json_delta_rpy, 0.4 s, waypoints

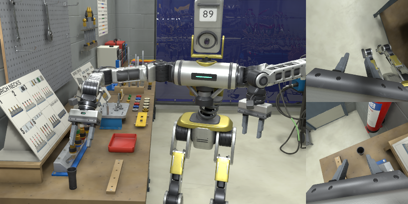R 608 -375 158, 54 4 -84, 8 -100 0, 54. L 375 223 183, 0 0 -100, -46 -89 0, 47. Base. Camera 1493 156 618, -92 -27 -29, -28 96 1

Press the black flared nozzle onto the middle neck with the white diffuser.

{"right": {"position": {"x": 45.8, "y": -10.4, "z": -44.6}, "rotation": {"roll": 0.3, "pitch": -2.0, "yaw": -15.8}}, "left": {"position": {"x": -0.1, "y": 0.2, "z": -0.1}, "rotation": {"roll": -0.2, "pitch": -0.3, "yaw": 0.0}}}
